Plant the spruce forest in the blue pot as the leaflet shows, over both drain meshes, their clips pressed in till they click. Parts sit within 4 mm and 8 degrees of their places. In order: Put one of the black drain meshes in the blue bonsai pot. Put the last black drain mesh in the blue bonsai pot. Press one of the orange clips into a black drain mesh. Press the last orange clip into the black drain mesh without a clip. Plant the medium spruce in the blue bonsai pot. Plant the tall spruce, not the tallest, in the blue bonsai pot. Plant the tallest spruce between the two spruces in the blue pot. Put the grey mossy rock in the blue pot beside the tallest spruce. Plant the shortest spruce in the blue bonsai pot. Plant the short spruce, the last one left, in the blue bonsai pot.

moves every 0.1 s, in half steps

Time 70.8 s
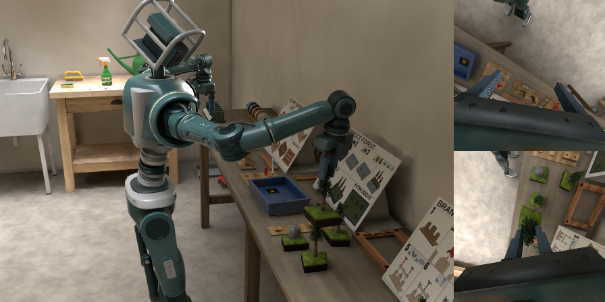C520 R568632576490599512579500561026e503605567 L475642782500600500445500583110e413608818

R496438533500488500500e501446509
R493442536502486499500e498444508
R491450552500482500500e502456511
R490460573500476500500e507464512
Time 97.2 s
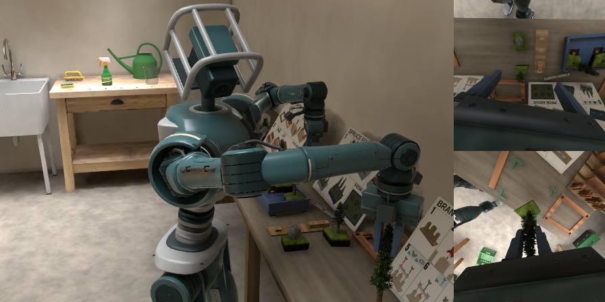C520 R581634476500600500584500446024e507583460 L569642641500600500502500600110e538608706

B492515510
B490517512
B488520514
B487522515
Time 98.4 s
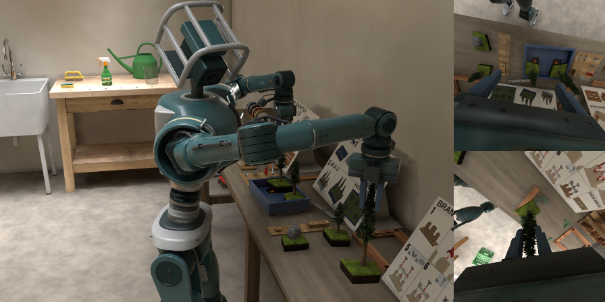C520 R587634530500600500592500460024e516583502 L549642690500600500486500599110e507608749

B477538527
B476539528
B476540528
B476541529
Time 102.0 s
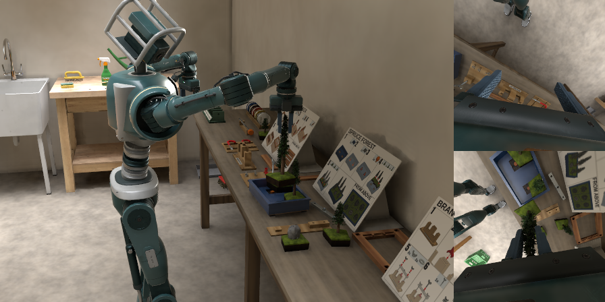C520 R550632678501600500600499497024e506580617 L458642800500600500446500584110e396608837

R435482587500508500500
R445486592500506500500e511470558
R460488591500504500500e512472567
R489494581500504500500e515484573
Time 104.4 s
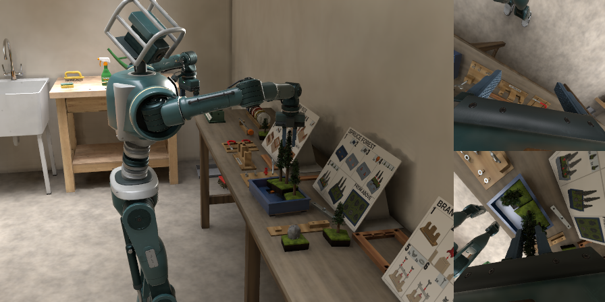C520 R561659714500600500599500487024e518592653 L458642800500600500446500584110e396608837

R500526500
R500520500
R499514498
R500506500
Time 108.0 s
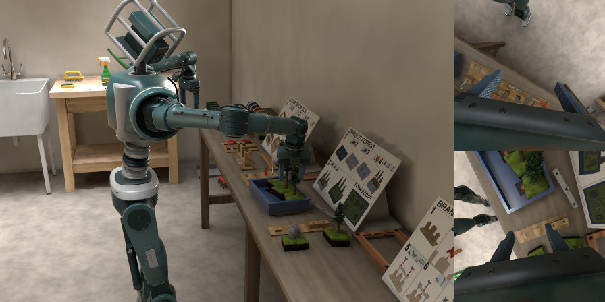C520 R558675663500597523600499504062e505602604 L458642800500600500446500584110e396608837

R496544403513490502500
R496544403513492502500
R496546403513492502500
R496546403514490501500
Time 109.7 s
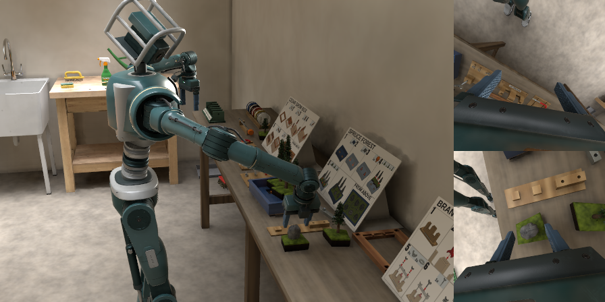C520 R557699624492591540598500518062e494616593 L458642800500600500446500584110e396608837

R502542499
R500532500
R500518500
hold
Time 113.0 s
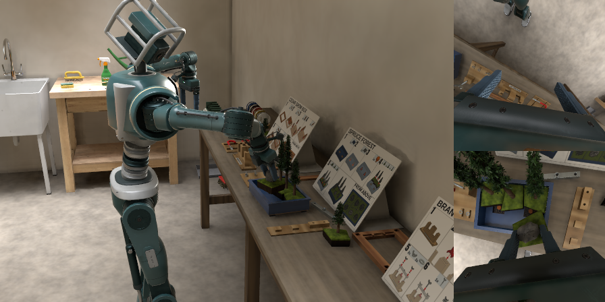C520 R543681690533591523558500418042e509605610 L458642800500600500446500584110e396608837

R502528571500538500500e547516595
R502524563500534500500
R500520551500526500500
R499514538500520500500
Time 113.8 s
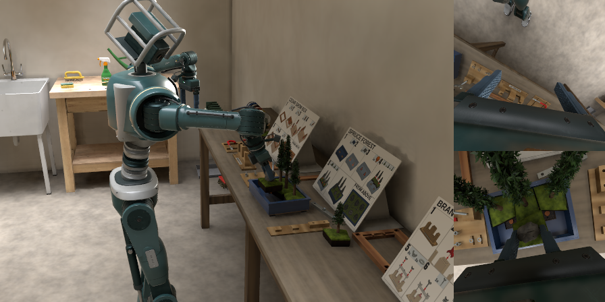C520 R543689709539591511527500404042e518611633 L458642800500600500446500584110e396608837

hold
R497502499
R496508500498502501500
R496514500
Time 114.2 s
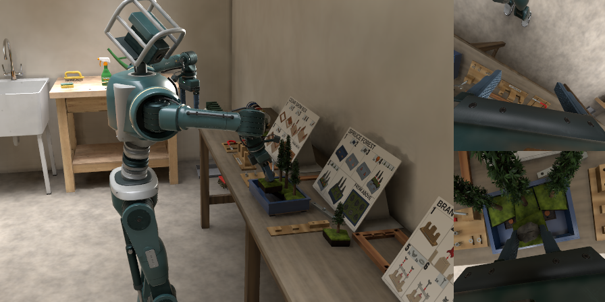C520 R543690708539591511526500404042e518611633 L458642800500600500446500584110e396608837

R498518501500500500500
R500524500
R500526500
R497528499
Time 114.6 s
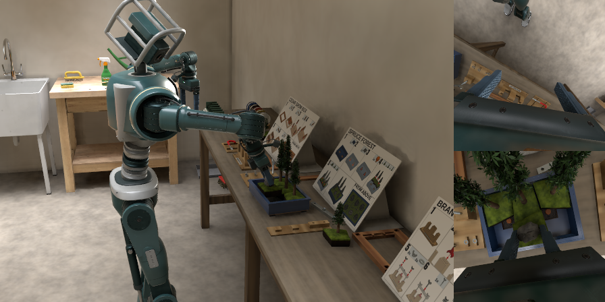C520 R543695709539591511526500404042e518615634 L458642800500600500446500584110e396608837

R497526499
R500520500
R500514500
R500506500
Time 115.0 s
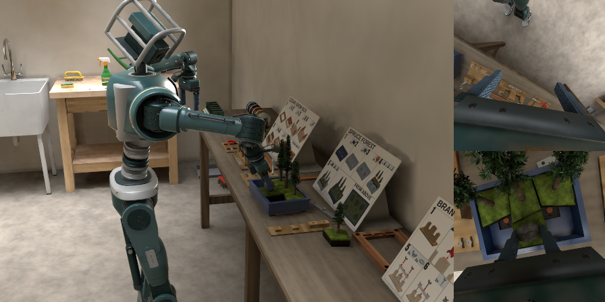C520 R543700709539591511526500404042e518617635 L458642800500600500446500584110e396608837

hold
hold
R500504500500500500515
hold
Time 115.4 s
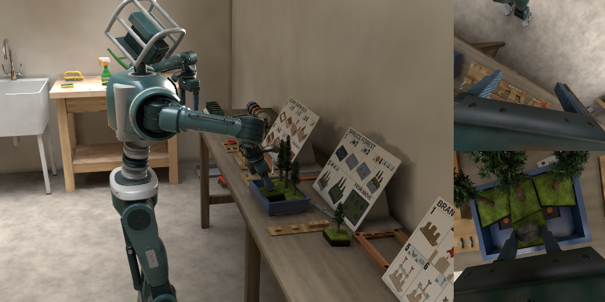C520 R543700709540591511526500404049e518618634 L458642800500600500446500584110e396608837

R500502500
hold
R500486500e502482503
R500464500e502470499
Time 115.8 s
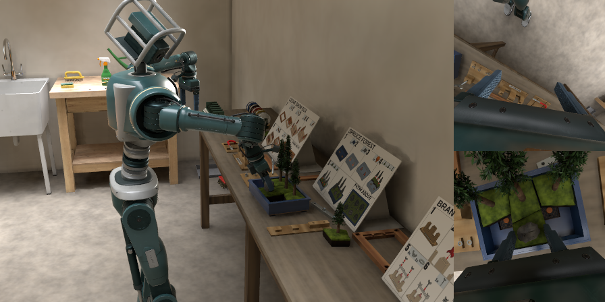C520 R543698709540591511526500404057e518617635 L458642800500600500446500584110e396608837

R492436502500500500509
R481412507
R465406516
R446416527
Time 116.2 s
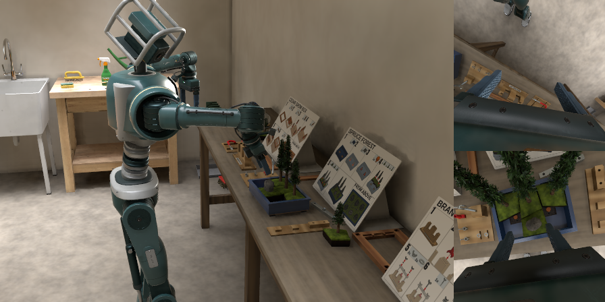C520 R539683710540591511526501404066e518608633 L458642800500600500446500584110e396607837

R443438529498500501500
R454456525
R472474516
R488490507
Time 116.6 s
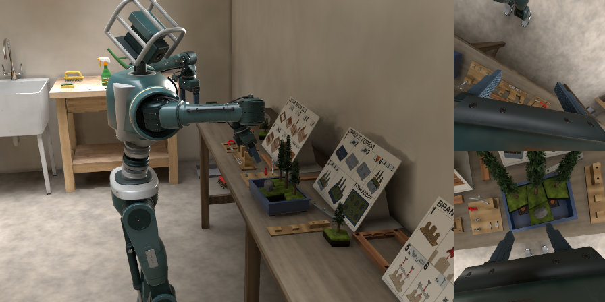C520 R529672716539591511526500404066e519603638 L458642800500600500446500584110e396607837

hold
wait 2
B502502502
B505505506
B509509511
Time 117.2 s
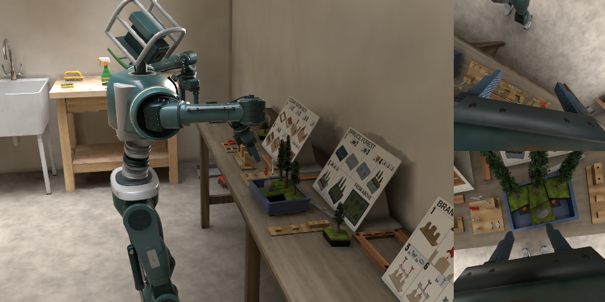C520 R529672716539591511527500404066e520603640 L458642800500600500446500584110e396607838

B512513516
B516517520
B519521524
B522524527
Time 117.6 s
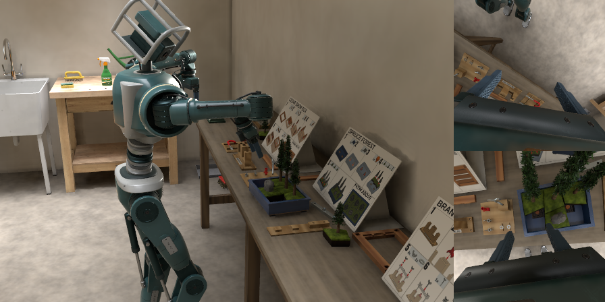C520 R532672732538591513532500405066e528603654 L457642811500600500441500581110e392607845

B525527531
B527530535
B529533538
B531535540
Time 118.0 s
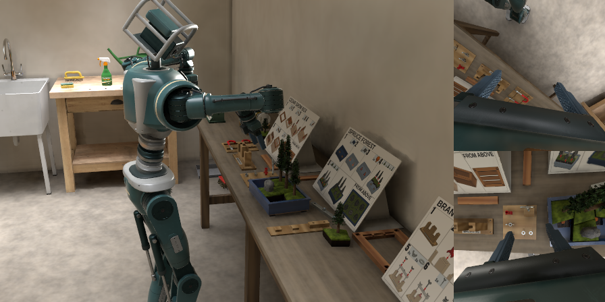C520 R536672759537591517542500409066e539603680 L453642830500600500433500574110e386607857

B533537542
B535539545
B536540546
B536540547
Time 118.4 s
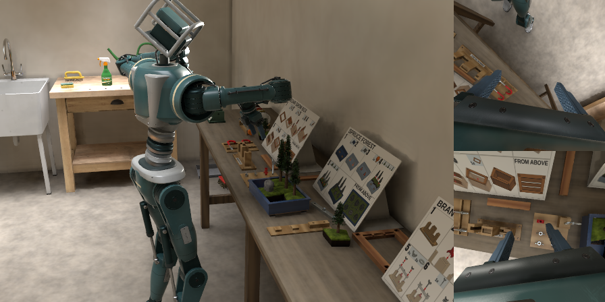C520 R537672794534591522553500415066e550603717 L445642854500600500424500565110e375608872

B536541548
B536541548
B537542548
B537541547
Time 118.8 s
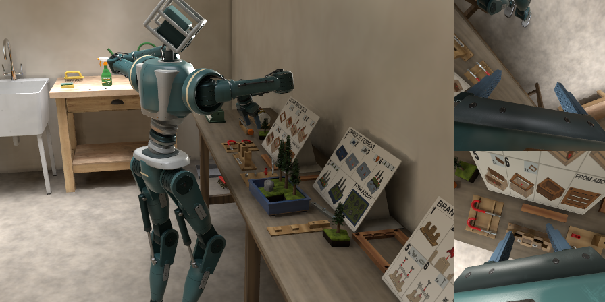C520 R533672831531591526564500423066e556603756 L433642878500600500416500554110e361608885

B536540546
B534538544
B532536541
B530534539
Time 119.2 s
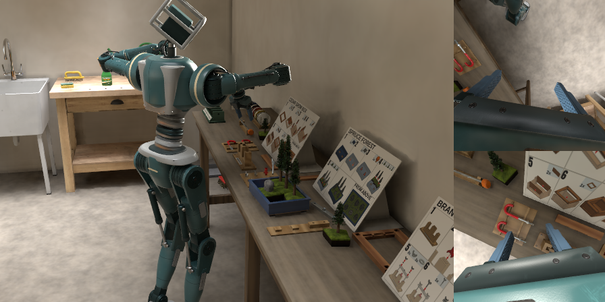C520 R524672865527591530574500433066e557603794 L419642899500600500409500542110e347608897

B528531536
B526529534
B524526530
B521522526
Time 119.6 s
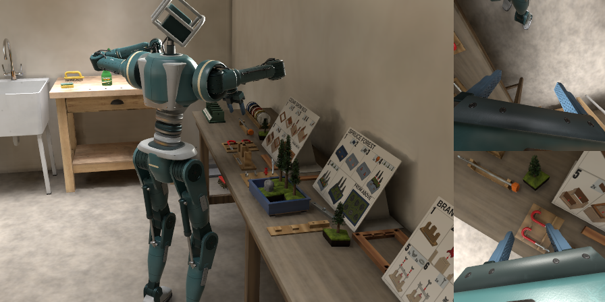C520 R514672890524591532580500440066e555603823 L407642913500600500406500533110e335608904

B518519522
B514515518
B511511514
B507507509
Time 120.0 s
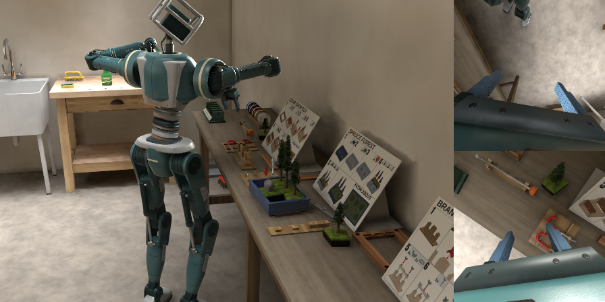C520 R508672904522591534583500445066e552603839 L399642921500600500404500528110e329608907

B503504505
hold
hold
hold
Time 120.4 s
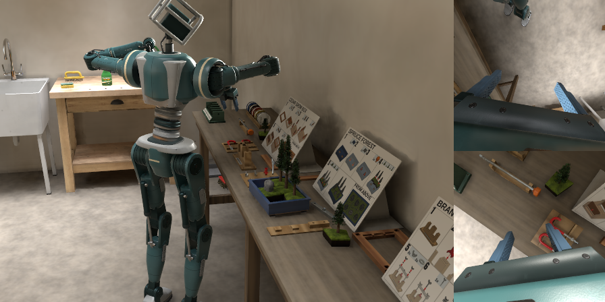C520 R507672905522591534584500446066e551603841 L398642921500600500404500527110e327607907

hold
hold
hold
R521504504495498503500
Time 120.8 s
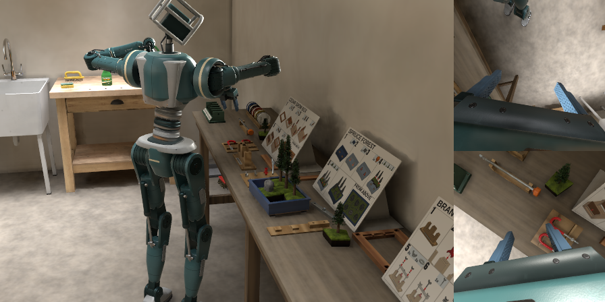C520 R507672905522591534584500446066e552603841 L398642921500600500404500527110e327607907

R545510509490494506500
R574518515484492509500
R590522519481490511500
R599522523479488512500
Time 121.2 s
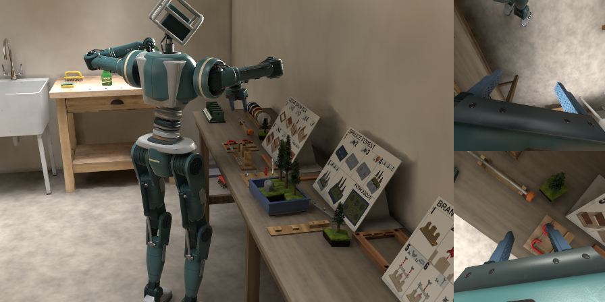C520 R518675908516595527586500449066e555605835 L398642921500600500404500527110e327607908

R600520525481488511500
R602518528481488511500
R602518528480490509500
R596518525482490508500
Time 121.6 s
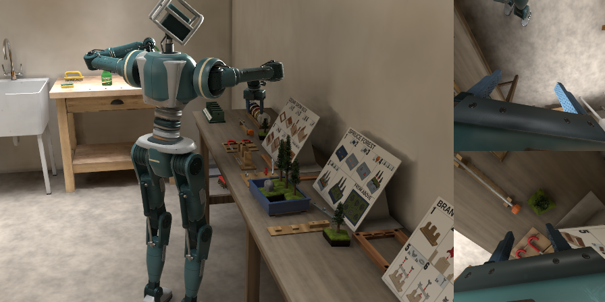C520 R542680913505599512590500457066e555609835 L398642921500600500404500527110e327607908

R589520522482488508500
R572516516485490506500
R550512510489494502500
R526504505
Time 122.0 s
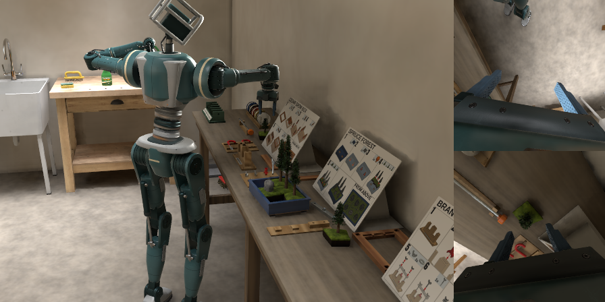C520 R558683916500600501593501463066e551613843 L398642921500600500404500527110e327607908

hold
R503500501500500500500
hold
hold
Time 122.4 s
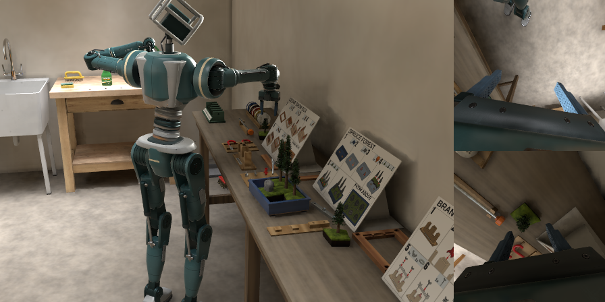C520 R559684917500600500593500463066e550613844 L398642921500600500404500527110e327607908

R486510504
R475524505500498500500
R479542503
R492554502
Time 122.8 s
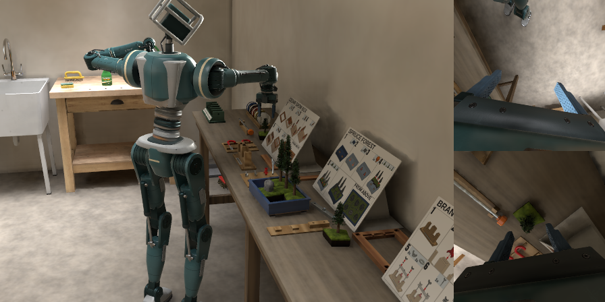C520 R556687917500600500593500464066e549615845 L398642921500600500404500527110e327607908

R498562501
R498562501
R500554500
R500546500
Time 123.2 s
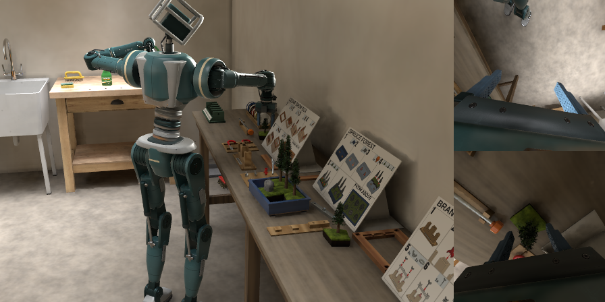C520 R555701917500600500593500464066e546622847 L398642921500600500404500527110e327607908

R500526500
hold
hold
R500500500500500500460
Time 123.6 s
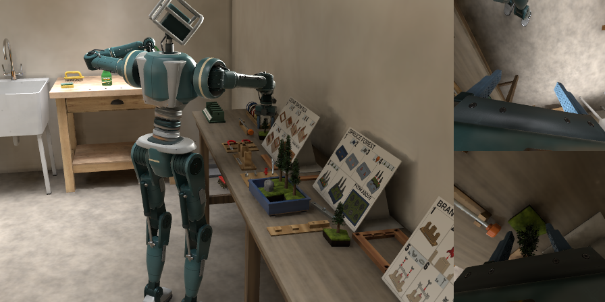C520 R555704917500600500593500464066e546624847 L398642921500600500404500527110e327607908

R500500500500500500460
R500500500500500500460
R500500500500500500460
R500500500500500500460
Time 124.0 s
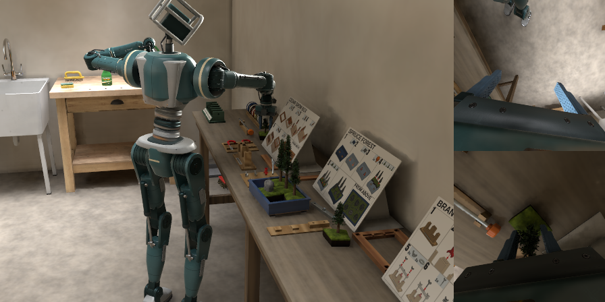C520 R555704917500600500593500464044e546624847 L398642921500600500404500527110e327607908

R500500500500500500490
R500496500500500500490
R500482500500500500490
R500462500
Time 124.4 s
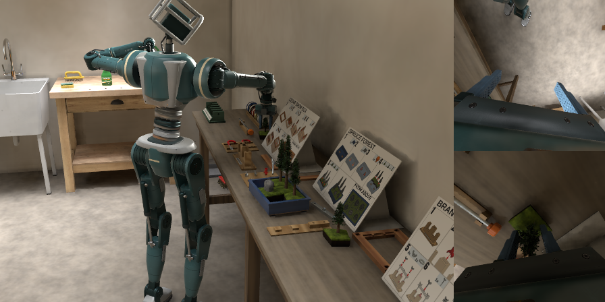C520 R555702917500600500593500464043e546623847 L398642921500600500404500527110e327608908

R494438501500494500500
R483420503500488500500
R467412508500478500500
R454414508500470500500e504450500
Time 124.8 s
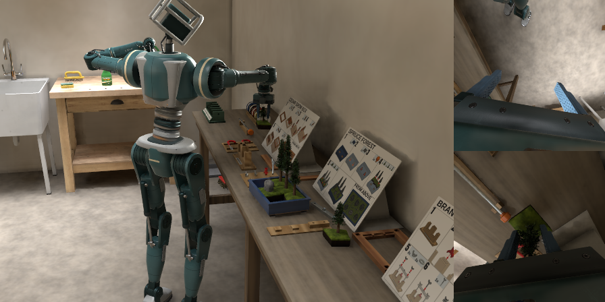C520 R550686919500600500597500475043e549615845 L398642921500600500404500527110e327607908

R446424511500464500500e500454507
R443436510500462500500
R441450509500462500500
R439458510500462500500
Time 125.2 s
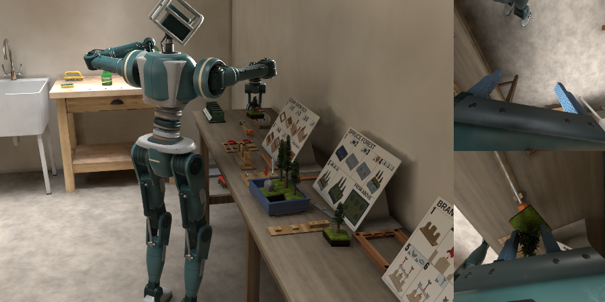C520 R538673921500600500600500502043e548607847 L398642921500600500404500527110e327607908

R434472511498462501500
R433478512500462500500
R433486509500464500500
R433484509500464500500
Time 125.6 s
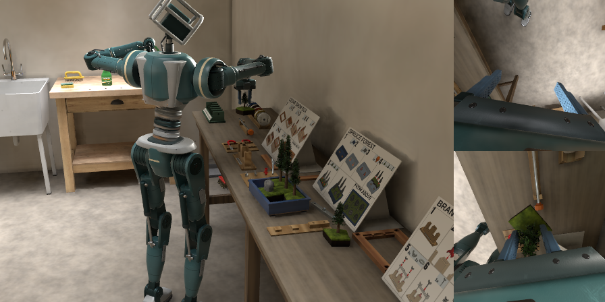C520 R524669923500600500596500530043e544605851 L398642921500600500404500527110e327607908

R433482512500464500500
R435476515500462500500
R438472518500462500500
R443470517500466500500
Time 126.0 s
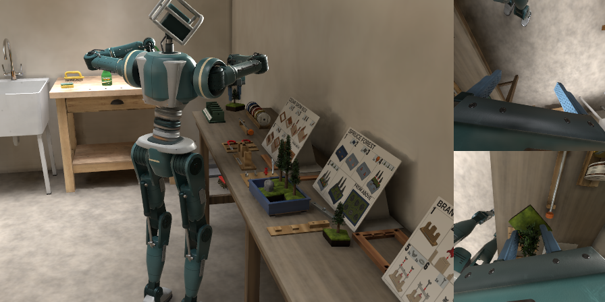C520 R511664926501600500584499554043e539603856 L398642921500600500404500527110e327607908

R450472513501470502500
R456474512501474502500
R468480509500480500500
R479486508500486500500
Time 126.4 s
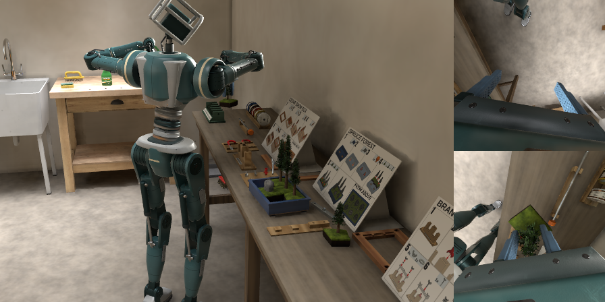C520 R503660929500600500574500567043e534601860 L398642921500600500404500527110e327607908

R490492503
R497496502500498500500
hold
R500500500
hold
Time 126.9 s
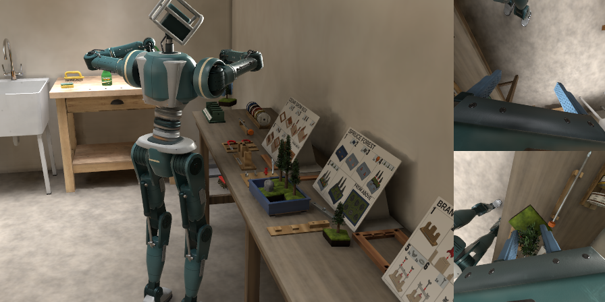C520 R501659929500600500572500570043e533600861 L398642921500600500404500527110e327607908

hold
hold
R502500499
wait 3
B499499499
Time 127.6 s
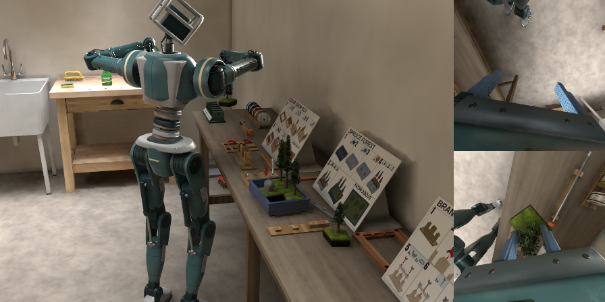C520 R502659929500600500572500569043e533601861 L398642921500600500404500527110e327607908

B497497498
B494494496
B491490494
B488486491
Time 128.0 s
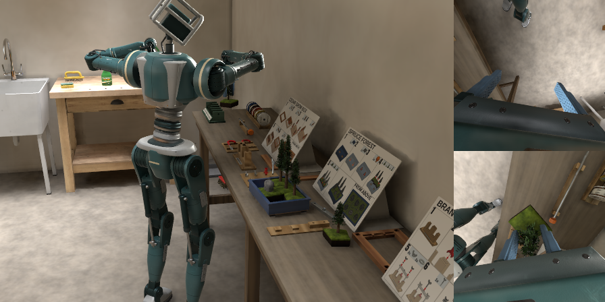C520 R504659924500600500573500568043e534601857 L401642918500600500404500528110e329607906

B485483489
B482480487
B479478485
B477475484
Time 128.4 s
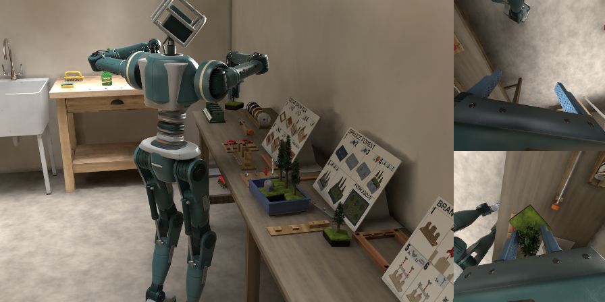C520 R511659910500600500576500565043e538601842 L408642908500600500405500532110e335607899

B474473482
B472470480
B470468478
B468466477
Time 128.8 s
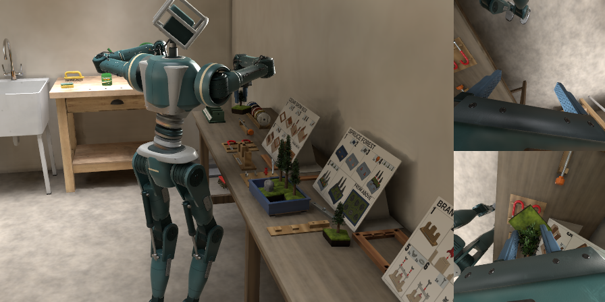C520 R519659891500600500579500561043e543601819 L416642894500600500407500537110e344607888

B467464477
B465463476
B464462474
B464462474
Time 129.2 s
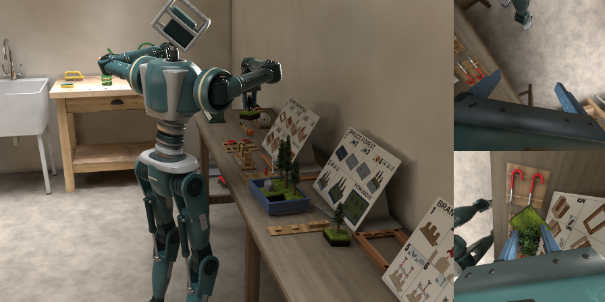C520 R530659860500600500584500555043e548601791 L427642871500600500410500544110e354607873

B463460474
B463460474
B462460473
B463461474
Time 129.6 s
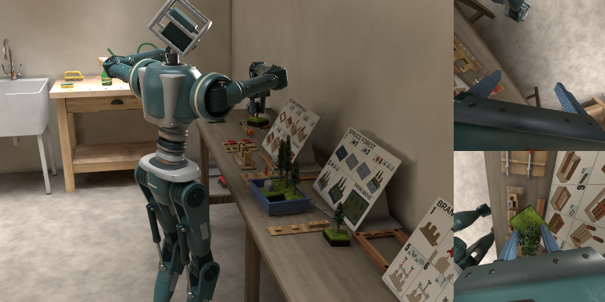C520 R538659833500600500587500549043e551601759 L436642852500600500414500550110e363607856

B464462474
B464462475
B466463475
B467465477
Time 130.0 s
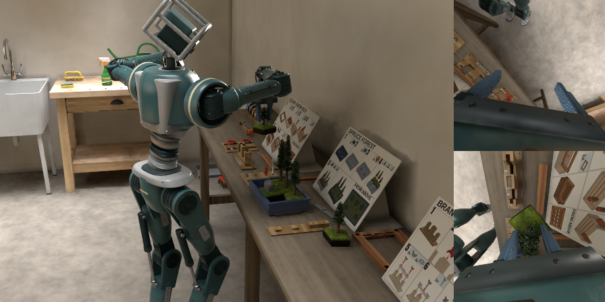C520 R544659800500600500591500542043e551601729 L444642827500600500418500557110e371607840

B469467478
B471469479
B473471481
B475474483
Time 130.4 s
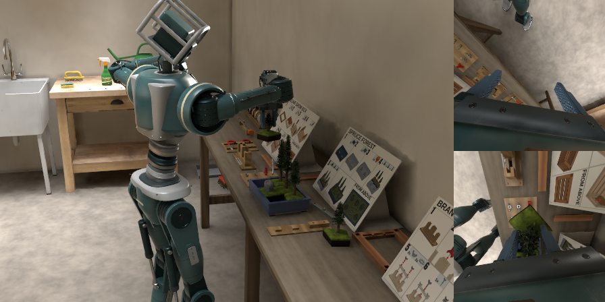C520 R546659777500600500593500536043e549601704 L448642809500600500422500562110e377607826

B478476484
B481479485
B483482488
B486485490
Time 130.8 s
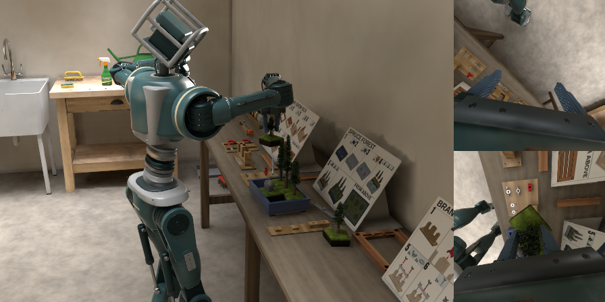C520 R547659761500600500595500532043e547601687 L451642797500600500424500565110e380607816

B489488492
B493491495
B496495497
hold
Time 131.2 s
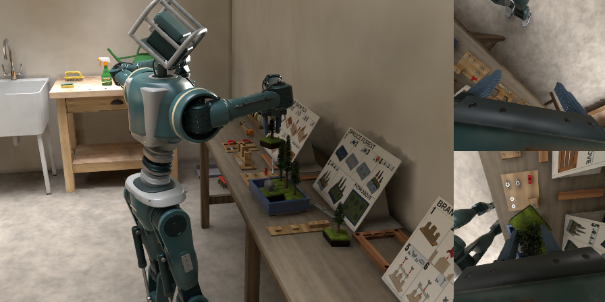C520 R548659755500600500595500531043e546601680 L451642793500600500425500566110e382607812

hold
R488500488500494500500
R476504470500488500500
R462506451500480500500
